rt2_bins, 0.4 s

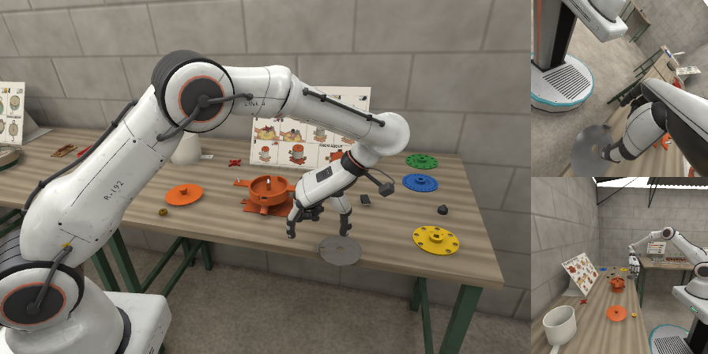R 418 -411 65, 10 1 -99, -11 99 0, 74, tips 22 1 177, 22 131 178, 9 62 106, -14 57 94, -30 55 85. Base. Camera -239 -410 627, 84 15 -52, 13 -99 -7

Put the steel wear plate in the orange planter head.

0 128 128 123 128 128 128 167 128 141 128 128 115 128 128 128 128 128 128 128 128 128 128 128 128 128
